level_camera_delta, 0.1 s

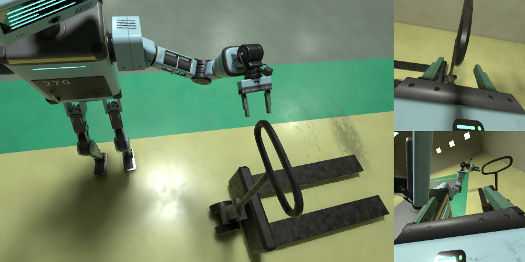R -471 508 418, 93 7 36, 35 14 -93, 110. L 313 690 495, 24 57 -79, -97 11 -22, 72. Camera 1906, 11 86 50, 99 -13 0

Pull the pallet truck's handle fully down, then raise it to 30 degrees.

R500500500 L507518476500501500492
